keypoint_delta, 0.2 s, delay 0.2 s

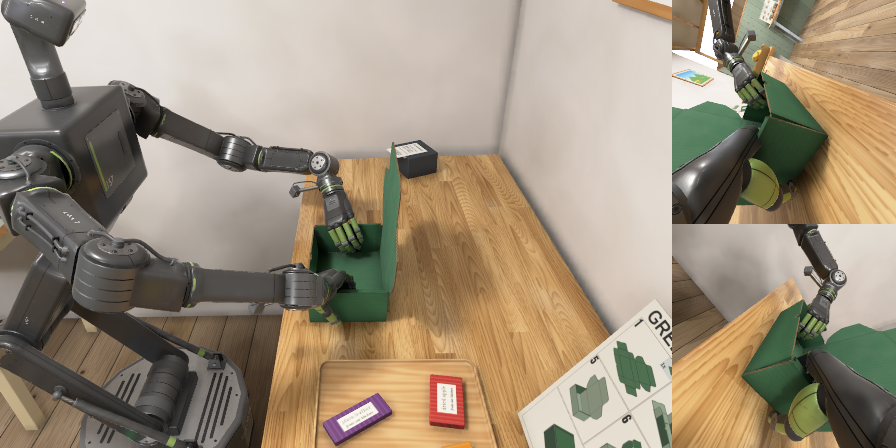R -29 711 753, 38 92 11, 2 -13 99, 41, tips 15 19 124, 21 75 125, 4 75 125, -13 75 122, -28 77 109. L 0 721 1000, 42 89 -17, 10 14 99, 23, tips 15 -27 124, 21 -65 125, 4 -66 125, -13 -67 122, -27 -68 110. Base. Camera 1543, -2 55 84, 100 5 0

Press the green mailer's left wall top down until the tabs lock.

R501500500500500505500502496t500501500i500500500m500499500r500500500l500500500 L499504501503498505501498496t500502500i500497500m500497500r500498500l500497500 B500500500
